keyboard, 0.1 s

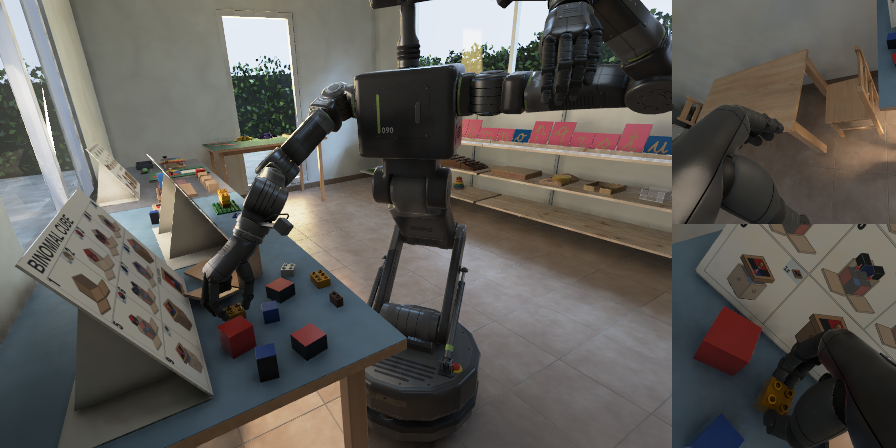R -223 373 577, 0 100 0, -80 0 -60, 27, tips 15 25 124, 23 68 125, 6 67 125, -10 40 65, -21 39 59. L 351 19 609, 0 100 0, 46 0 89, 96, tips 15 12 123, 21 -106 124, 4 -106 125, -13 -107 122, -28 -104 102. Base. Camera 1146, -2 34 94, 100 6 0

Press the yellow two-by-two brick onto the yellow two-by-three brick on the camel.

R> a1 r18 w1 x16 thumb 1 4 -3 index 0 -3 -1 middle 0 -3 -1 ring 0 0 -1
